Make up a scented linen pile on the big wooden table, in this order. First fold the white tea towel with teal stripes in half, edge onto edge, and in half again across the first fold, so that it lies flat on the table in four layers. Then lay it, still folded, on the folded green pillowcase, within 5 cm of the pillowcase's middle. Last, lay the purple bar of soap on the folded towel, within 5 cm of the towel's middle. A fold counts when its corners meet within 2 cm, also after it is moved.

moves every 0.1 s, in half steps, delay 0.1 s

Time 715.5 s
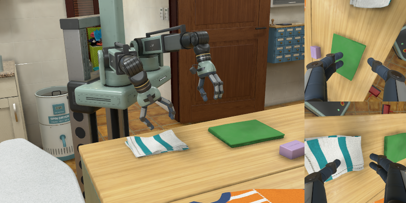C518 R506617552536592514590461521070t500455645i512542647m488542647e479562568 L561604586514594469446533577058t500538645i512463647m488463647e542550628

R522492496493500517500 L551492619515484510500
R521492498493502517500 L551492619515482510500
R523490499493502517500 L552492617513482509500
R523490499493500517500 L552492617513482509500
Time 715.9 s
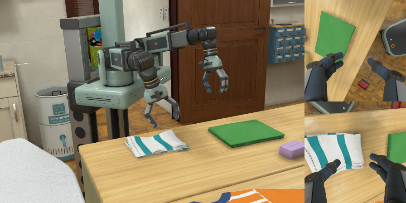C518 R510615551524597509594474522070t500455645i512542647m488542647e487559569 L571603610510597480435522573058t500538645i512463647m488463647e551548642

R524490497495500518500 L553492620513482509500
R522492496495500518500 L553492620516482509500
R522492496495500518500 L551492619516484509500
R521492498493502517500 L552492617515484510500
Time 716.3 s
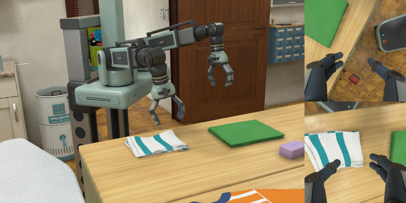C518 R514614550513599505596486523070t500455645i512542647m488542647e495557569 L580601632506599489426512566058t500538645i512463647m488463647e560547656

R523490499493502517500 L552492617513484509500
R524490497493500517500 L554492618513482509500
R522492496493500517500 L548494612514484508500
R514494498496500512500 L534496577511488505500
